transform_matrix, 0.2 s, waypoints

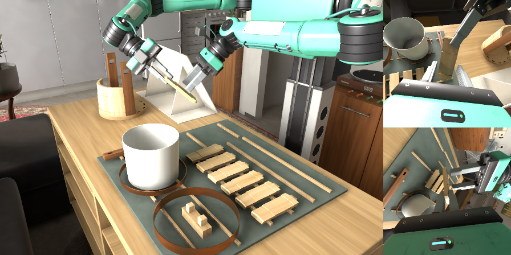R 614 -96 242, -38 69 -62, -59 34 73, 10. L 563 -55 221, 59 -35 -73, -51 -86 0, 51. Base. Camera 1166 650 541, -59 -67 -45, -75 66 0
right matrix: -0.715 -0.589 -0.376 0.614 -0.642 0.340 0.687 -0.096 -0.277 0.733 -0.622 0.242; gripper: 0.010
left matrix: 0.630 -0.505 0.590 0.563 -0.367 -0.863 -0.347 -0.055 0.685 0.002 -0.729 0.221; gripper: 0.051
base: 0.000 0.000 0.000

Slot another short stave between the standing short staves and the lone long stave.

right matrix: -0.704 -0.606 -0.370 0.632 -0.649 0.338 0.682 -0.109 -0.288 0.720 -0.631 0.256; gripper: 0.000
left matrix: 0.685 -0.482 0.546 0.551 -0.360 -0.876 -0.321 -0.025 0.633 0.023 -0.774 0.247
